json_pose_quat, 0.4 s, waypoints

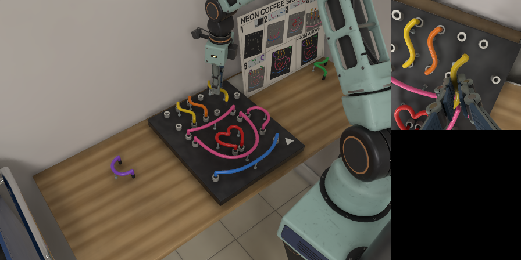R 553 -122 893, -1 1 -100, 43 -90 -1, 9. Base. Camera -51 547 1695, 48 -46 -75, -69 -72 0
{"arm": {"position": [0.553, -0.122, 0.893], "rotation": [0.004, -0.975, -0.223, 0.002], "gripper": 0.009}, "base": [0.000, 0.000, 0.000]}

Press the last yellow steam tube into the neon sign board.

{"arm": {"position": [0.584, -0.113, 0.857], "rotation": [-0.002, -0.975, -0.220, 0.000], "gripper": 0.006}}
